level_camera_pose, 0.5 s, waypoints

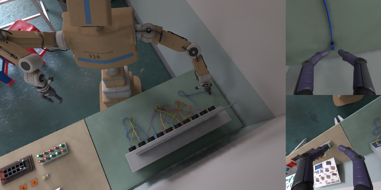R -508 977 316, -2 98 -20, 99 -1 -15, 25, tips 0 -21 146, 0 21 147. L 551 1307 528, 49 87 7, -13 0 99, 25, tips 0 21 146, 0 -21 146. Base. Camera 2144, 1 94 35, 100 -1 0
R373744329498598480599499485025t500500500i500500500 L638827382549587507487500599025t500500500i500500500 B500500500

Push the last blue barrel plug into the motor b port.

R373744329498598480599499485024 L638832382549587507486500599024
